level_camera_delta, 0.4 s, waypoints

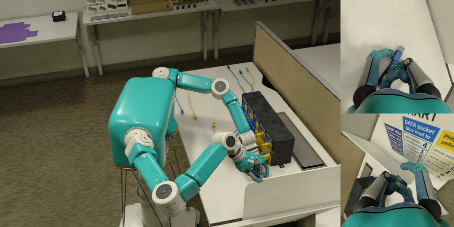R 279 990 952, 64 77 -10, -76 64 11, 0, tips 0 17 96, 19 0 123, 0 -16 70, -18 0 123. L 374 1287 1214, 30 77 -57, 36 -64 -68, 0, tips 0 -18 96, 18 0 123, 0 16 68, -19 0 123. Base. Camera 2014, -4 58 81, 100 7 0

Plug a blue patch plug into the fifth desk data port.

R499499500t500507489i500500500m500499506r500500500 L502502499500500500500t500494489i496500500m500500508r504500500 B500500500
